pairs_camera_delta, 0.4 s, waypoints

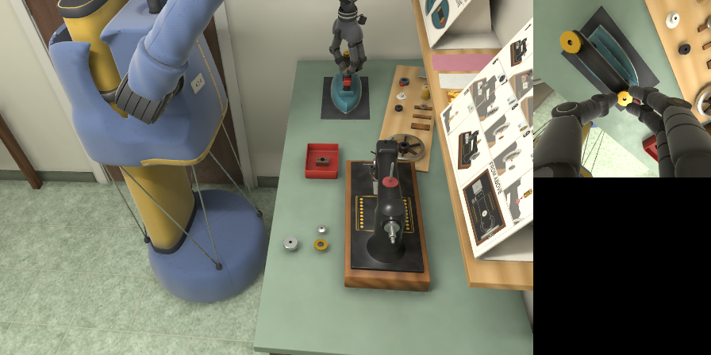R 270 -375 1580, 9 71 70, 61 52 -60, 14, tips 0 -18 174, 15 19 176, -15 17 176. Base. Camera 1801, -9 -71 -70

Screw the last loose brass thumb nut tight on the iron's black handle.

position x=+3 y=-1 z=+0 rotation rx=+4.5 ry=+33.4 rz=+33.3 grip=-14 thumb thumb_x=+0 thumb_y=+29 thumb_z=-15 index index_x=+0 index_y=-24 index_z=-10 middle middle_x=+0 middle_y=-21 middle_z=-9 | base forward=+1 left=+0 turn_left=+0.0
